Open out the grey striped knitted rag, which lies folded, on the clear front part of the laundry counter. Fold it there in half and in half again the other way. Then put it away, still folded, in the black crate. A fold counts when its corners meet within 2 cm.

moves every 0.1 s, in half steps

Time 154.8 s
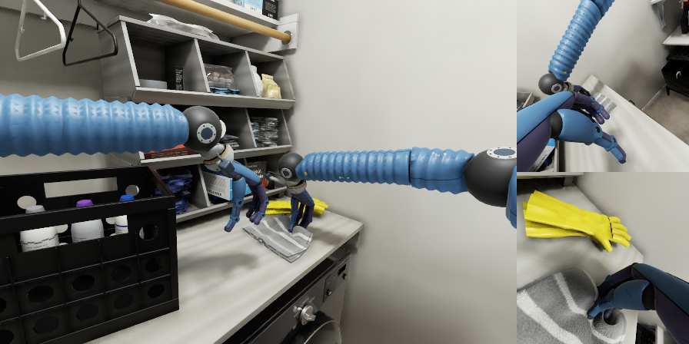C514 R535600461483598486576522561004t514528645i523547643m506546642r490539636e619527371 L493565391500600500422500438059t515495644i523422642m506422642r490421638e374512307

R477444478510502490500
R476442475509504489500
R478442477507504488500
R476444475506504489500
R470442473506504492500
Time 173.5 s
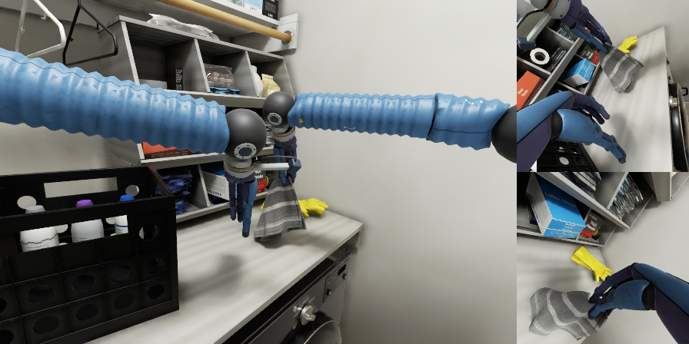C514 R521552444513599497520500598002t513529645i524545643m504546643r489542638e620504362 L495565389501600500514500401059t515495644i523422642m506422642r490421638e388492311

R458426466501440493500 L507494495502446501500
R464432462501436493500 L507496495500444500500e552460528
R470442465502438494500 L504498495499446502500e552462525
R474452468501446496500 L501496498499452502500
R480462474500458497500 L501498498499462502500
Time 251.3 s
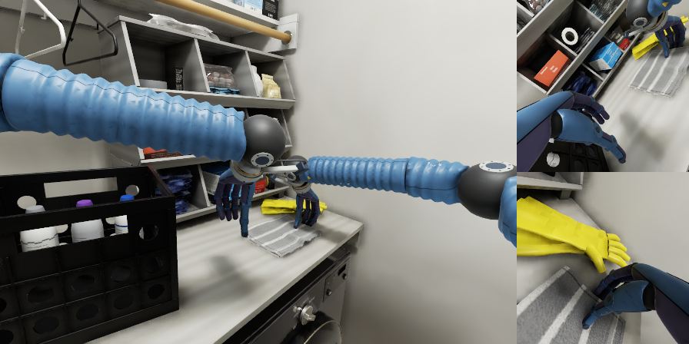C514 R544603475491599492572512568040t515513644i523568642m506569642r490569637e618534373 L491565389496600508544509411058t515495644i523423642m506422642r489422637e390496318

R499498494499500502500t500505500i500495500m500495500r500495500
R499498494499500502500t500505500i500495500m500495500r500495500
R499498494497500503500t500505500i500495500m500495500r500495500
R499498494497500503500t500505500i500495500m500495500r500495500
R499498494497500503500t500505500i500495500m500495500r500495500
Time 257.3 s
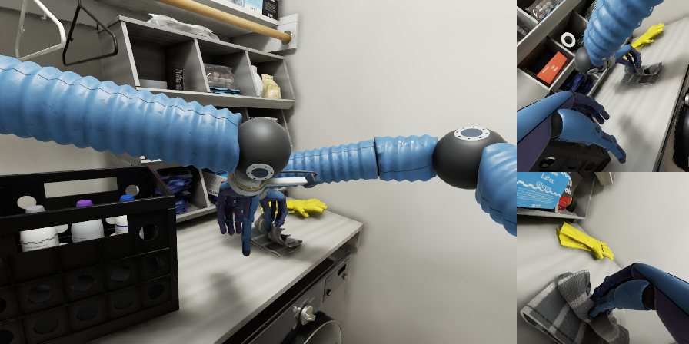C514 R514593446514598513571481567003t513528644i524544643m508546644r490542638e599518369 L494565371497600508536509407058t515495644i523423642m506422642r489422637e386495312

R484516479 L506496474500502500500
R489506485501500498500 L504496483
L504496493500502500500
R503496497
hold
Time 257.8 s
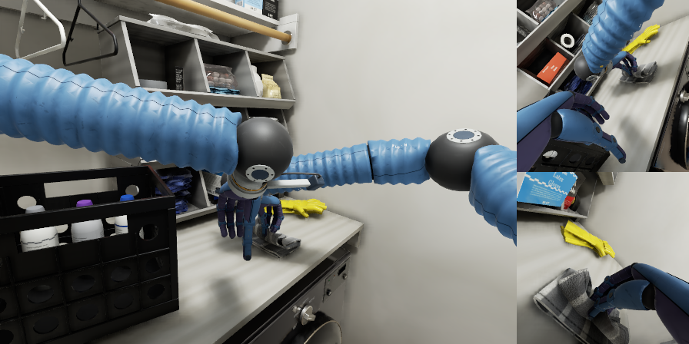C514 R511596444515598514571479567003t513528644i524544643m508546644r490542638e597519369 L494565368497600508535509407058t515495644i523423642m506422642r489422637e386495312

hold
hold
hold
hold
R501496498
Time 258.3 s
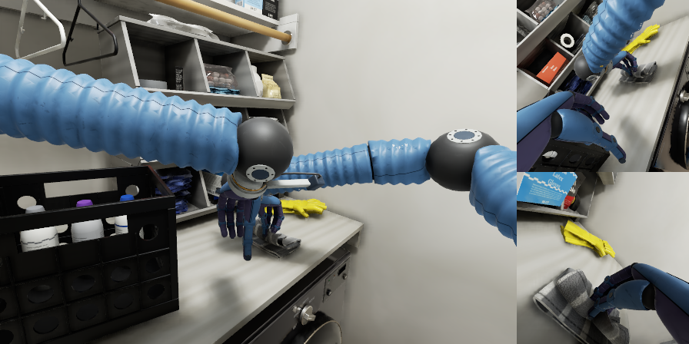C514 R511596444515598514571479567003t513528644i524544643m508546644r490542638e597519369 L494565368497600508535509407058t515495644i523423642m506422642r489422637e386495312

hold
hold
hold
R510484503503500500500
R518470510504500498500
R526462516504500498500
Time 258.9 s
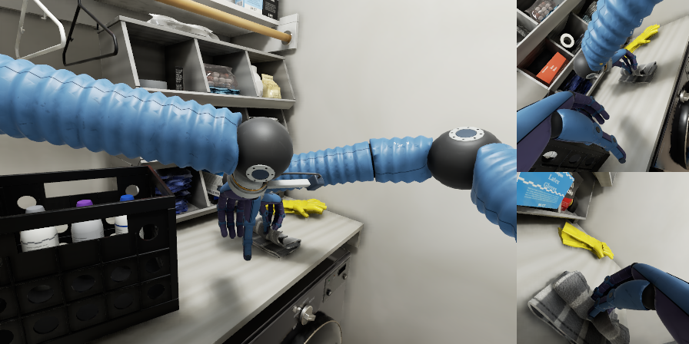C514 R513593445516598515571478567003t513528644i524544643m508546644r490542638e598518369 L494565368497600508535509407058t515495644i523423642m506422642r489422637e386495312

R529466518503500497500
R532472524
R532476524
R531482523
R526486519
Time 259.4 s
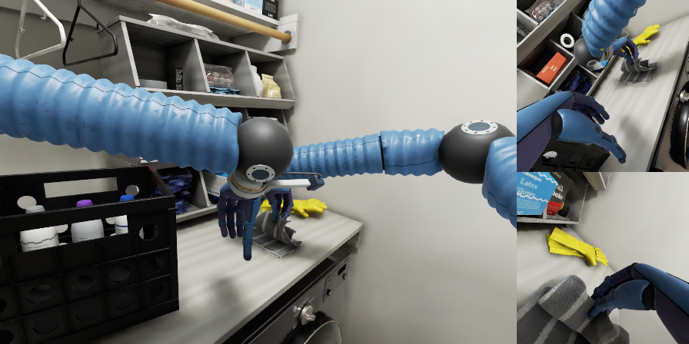C514 R520587452517597516571476567003t513528644i524544643m508546644r490542638e602515368 L494565368497600508535509407058t515495644i523423642m506422642r489422637e386495312

R515492510
R507494501
hold
hold
hold
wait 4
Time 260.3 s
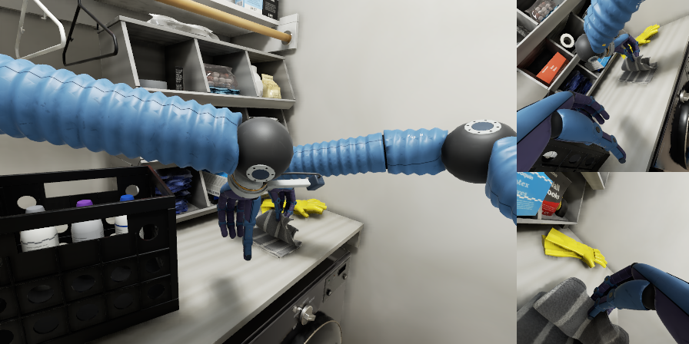C514 R522586453517597516571476566003t513528644i524544643m508546644r490542638e603515368 L494565368497600508535509407058t515495644i523423642m506422642r489422637e386495312

R514498509
R528498523499500502500
R537500530496500505500
R540502530496500505500
R538506529496500505500
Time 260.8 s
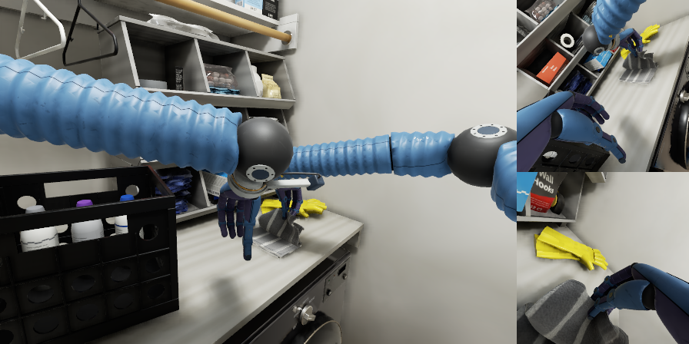C514 R529588460515598514571480567003t513528644i524544643m508546644r490542638e607517369 L494565368497600508535509407058t515495644i523423642m506422642r489422637e386495312

R532510527
R528510523499500504500
R523508516 L500496497
R515504507
R507498501500498500500
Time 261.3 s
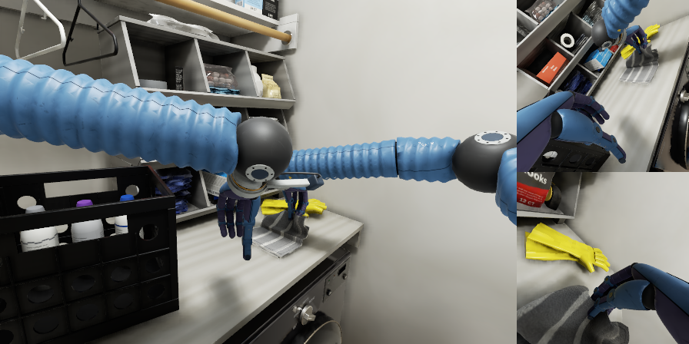C514 R534591465513598512572482567003t513528644i524544643m508546644r490542638e610520370 L494565368497600508535509407058t515495644i523423642m506422642r489422637e385496311

R503496497
hold
hold
hold
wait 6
R514502509495500506500
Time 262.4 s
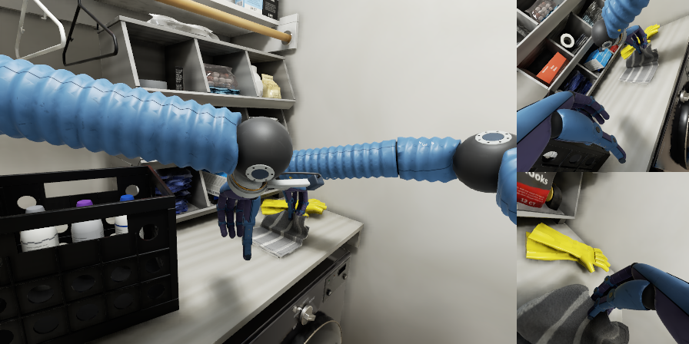C514 R534591465512598512571483568003t513528644i524544643m508546644r490542638e611519370 L494565368497600508534509407058t515495644i523423642m506422642r489422637e386496312

R525508520490500510500
R534514525488500511500
R532516524489500514500
R529518521487500515500
R524516517487500515500
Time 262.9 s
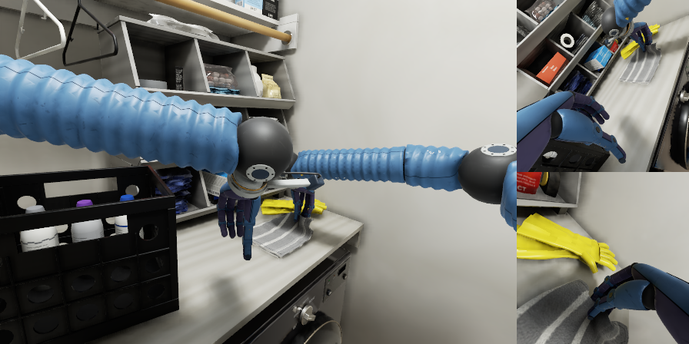C514 R541595471501600501573499569003t513528644i524544643m508546643r490542638e616525371 L494565368497600508535509407058t515495644i523423642m506422642r489422637e386496312

R518514512489500514500
R515510510491500511500
hold
hold
R503496497
hold
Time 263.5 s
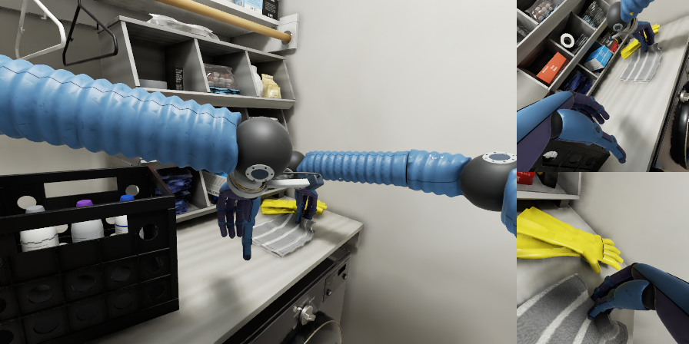C514 R543598473495600495572507569003t513528644i524544643m508546643r490542638e618529372 L494565368497600508534509407058t515495644i523423642m506422642r489422637e385496311

hold
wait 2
R490486487503500497500
R478478474506500492500
R468474466512500489500
R468476463513500487500
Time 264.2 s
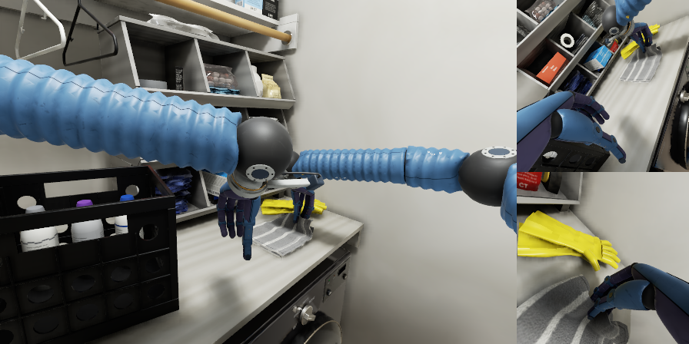C514 R539595469500600500573500569003t513528644i524544643m508546643r490542638e616526371 L494565368497600508535509407058t515495644i523423642m506422642r489422637e385496311

R465478461511500486500
R462484458513500485500
R460488457516500484500
R462492458516500484500
R470492467511500486500
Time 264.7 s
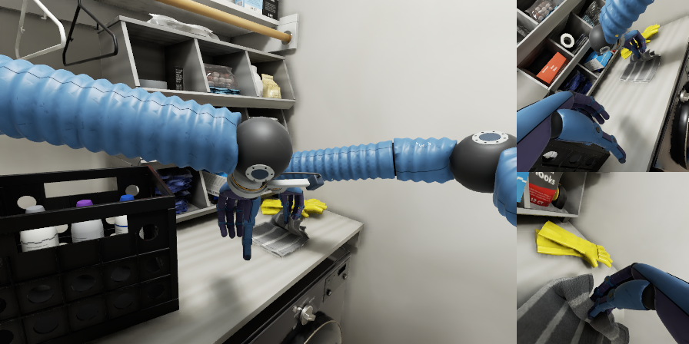C514 R529592460513598513571481567003t513528644i524544644m508546644r490542638e608519370 L494565368497600508535509407058t515495644i523423642m506422642r489422637e385496312

R481494476508500491500
R491494485
hold
hold
hold
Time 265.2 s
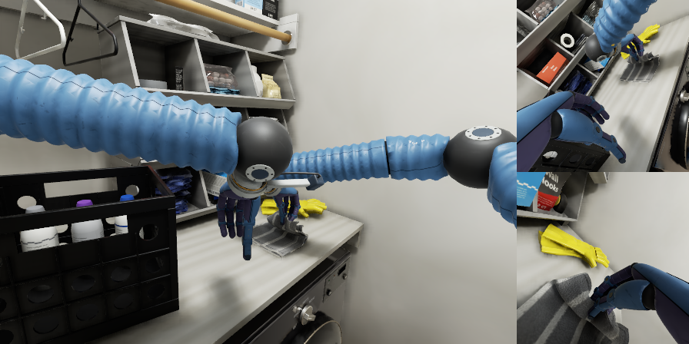C514 R527591457517597516571476567003t513528644i524544644m508546644r490542638e605517369 L494565368497600508535509407058t515495644i523423642m506422642r489422637e386496312

hold
hold
R490498487503500497500
R481500476507500495500
R476502470509500492500
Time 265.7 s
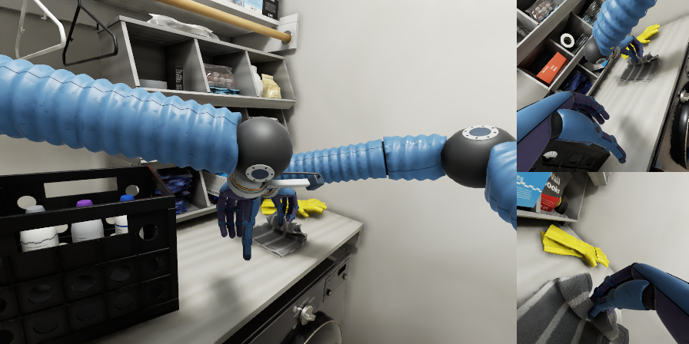C514 R525592456519597517570475566003t513528644i524544644m508546644r490542638e603517369 L494565368497600508535509407058t515495644i523423642m506422642r489422637e385496311

R477502471508500491500
R478504474506500492500
R482508478508500494500
R485510477507500495500
R488508480505500494500e478520505
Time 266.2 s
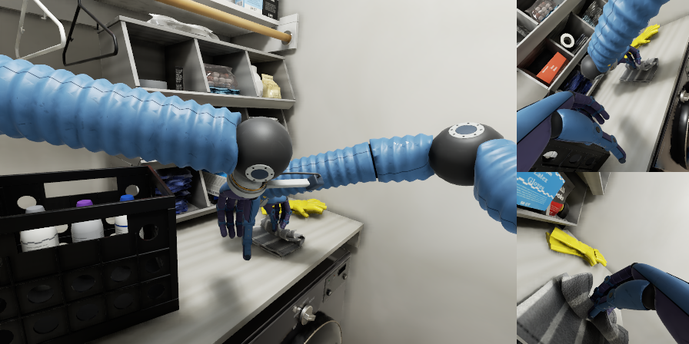C514 R519594449525594525568465564002t513528644i524545644m508547644r490542638e597516368 L494565368497600508535509407058t515495644i523423642m506422642r489422637e386496312

R493504486e485522506
Re488518505
hold
hold
R503496497
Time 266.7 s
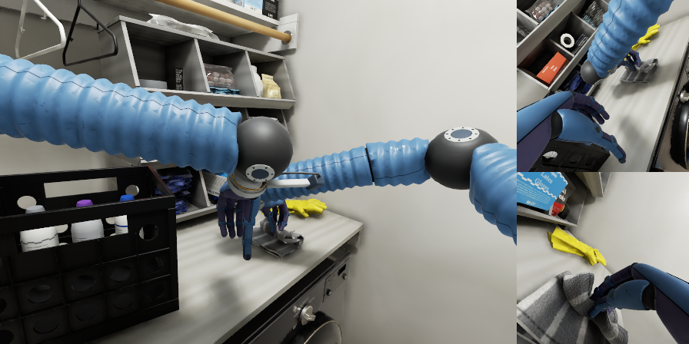C514 R518595448527593525567463564002t513528644i524545644m508547644r490542638e596518369 L494565368497600508535509407058t515495644i523423642m506422642r489422637e386496312

R498498493503500500500
R491502485505500497500e483518504
R488506480505500494500e481530508
R488512483506500492500e482536509
R495510488505500494500e484528507
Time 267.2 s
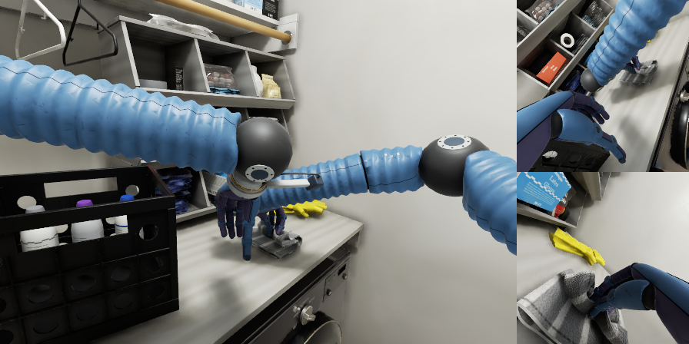C514 R515597445531590529566457562002t513528644i524545644m508547644r490542638e594522370 L494565368497600508535509407058t515495644i523423642m506422642r489422637e386496312

hold
hold
hold
hold
R500498497496500505500i492478487m497485492e501522506
R498498496492500509500t503528497i495488492m498494495r499507501e509528508
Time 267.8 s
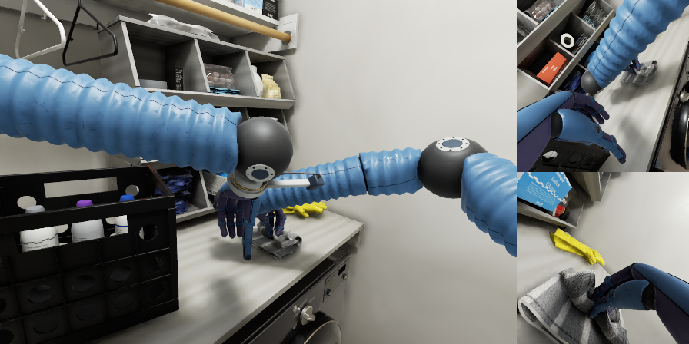C514 R515597445532590530565457562002t513528644i524545644m508547644r490542638e594524371 L494565368497600508534509407058t515495644i523423642m506422642r489422637e386495312

R499498494491500511500t502503500i499509497m499511498r500513500
R498496493491500511500t502486500i499522499m500515498r500527501
R498496493491500511500t503481500i499522499m500520499r501520500
R498496493491500511500t502481499i499518500m500515500r500513499
R499496494491500511500t500493499i500506500m500508500r500504499
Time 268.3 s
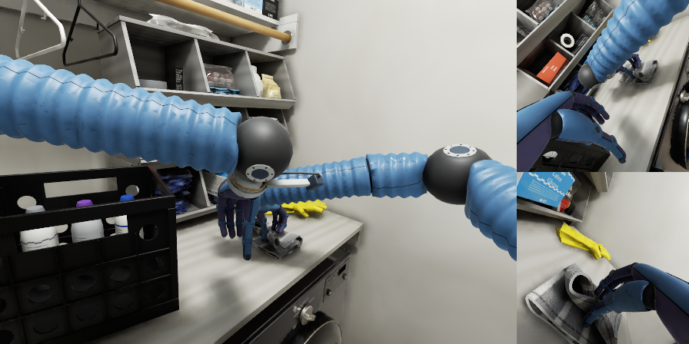C514 R513598443522595521569470565042t515513644i523570642m506569642r490568638e598527372 L494565368497600508535509407058t515495644i523423642m506422642r489422637e386496312

R499494494490500510500t500499500
R498494493490500510500t499501500i500498500
R498494493491500511500i500499500m500499500
R498494493490500512500t500501500
R499494494491500511500
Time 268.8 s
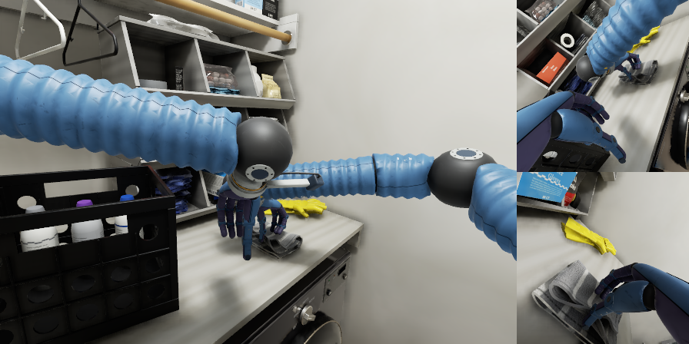C514 R512597442513598512572482567043t515512644i523570642m506570642r490570638e602529372 L494565368497600508535509407058t515495644i523423642m506422642r489422637e386496312

R498496493495500506500
R495498491
R495498491
R496496492
hold
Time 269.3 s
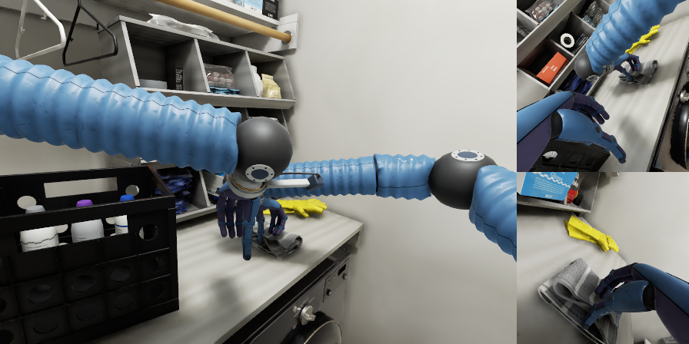C514 R510598440510599510572486568042t515513644i523570642m506570642r490570638e602529372 L494565368497600508535509407058t515495644i523423642m506422642r489422637e386496312

R503496497
hold
hold
hold
R506488489505500494500
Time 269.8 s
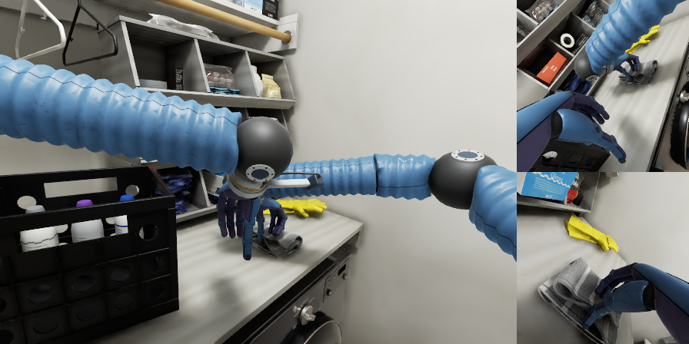C514 R510598440510599510572486568042t515513644i523570642m506570642r490570638e602529372 L494565368497600508535509407058t515495644i523423642m506422642r489422637e386496312

R512480482511500486500
R520478475517500483500
R527484473518500481500e493464489
R536492475516500484500e492458488
R536500481511500486500e496466489
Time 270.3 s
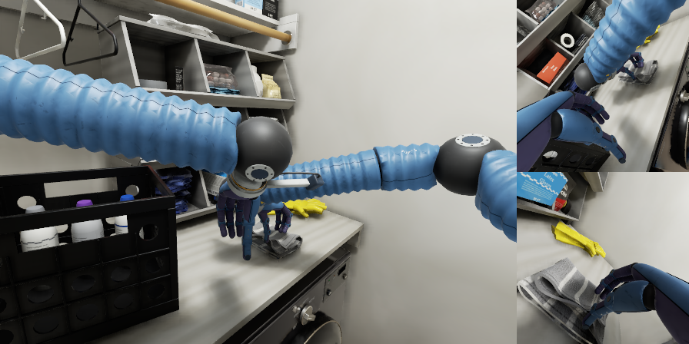C514 R516594436524594523569467565042t515513644i523570642m506570642r490570638e602520370 L494564368497600508535509407058t515495644i523423642m506422642r489422637e386496312

R532510493506500492500e500490497
R523512501
R518508507
R515504510
R515498510
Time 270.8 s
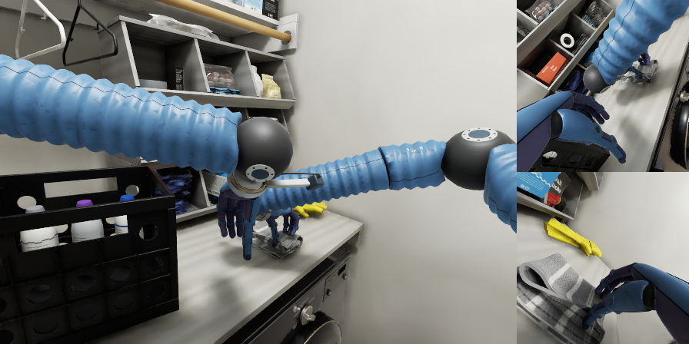C514 R522597437527593525567463564042t515513644i523570642m506570642r490570638e604518369 L494565368497600508535509407058t515495644i523423642m506422642r489422637e386496312

R515496510
hold
R506496499
hold
hold
